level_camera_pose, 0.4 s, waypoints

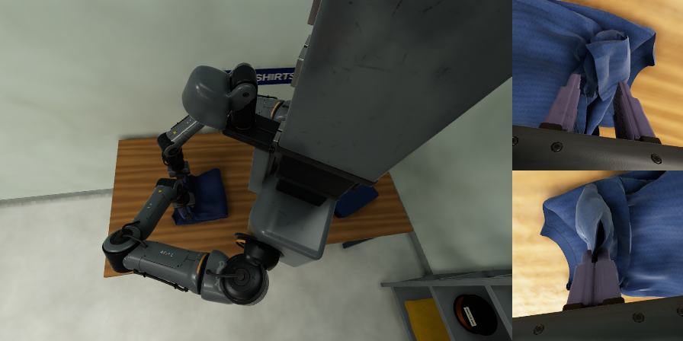R -280 1138 498, 2 99 -10, 97 0 25, 4. L -244 1140 363, -2 99 10, -97 0 -25, 39. Base. Camera 1271, 7 89 44, 100 -8 0
R430785374502599490597500525004 L439785341498599510403500475039 B500500500

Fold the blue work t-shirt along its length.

R430785374502599490597500525003 L439788342497600510403500475052
